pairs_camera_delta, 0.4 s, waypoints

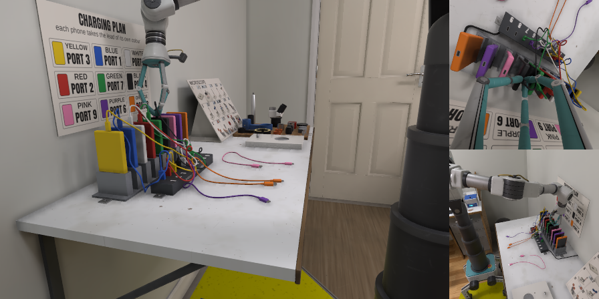R -205 -111 883, 1 100 1, -33 1 -95, 0, tips 0 -9 195, 3 4 199, -3 4 198. Base. Camera 286, -2 -97 -25

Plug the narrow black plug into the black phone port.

position x=-2 y=+1 z=+0 grip=+67 thumb thumb_x=+0 thumb_y=+33 thumb_z=-15 index index_x=-45 index_y=-28 index_z=-32 middle middle_x=+45 middle_y=-28 middle_z=-32 | base forward=+0 left=+0 turn_left=+0.0
